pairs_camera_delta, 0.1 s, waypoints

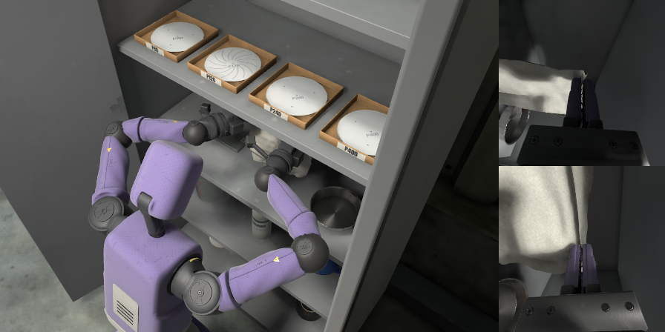R 131 -73 1245, 49 -59 65, 6 -72 -69, 2. L 7 -148 1312, 83 -34 43, 6 -72 -69, 2. Camera 1110, 0 -66 -75

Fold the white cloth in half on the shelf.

R: position x=+1 y=-1 z=+0 rotation rx=+0.0 ry=+0.1 rz=+0.1 grip=-2 | L: position x=+0 y=+1 z=+1 rotation rx=+0.0 ry=-0.2 rz=-0.1 grip=+1
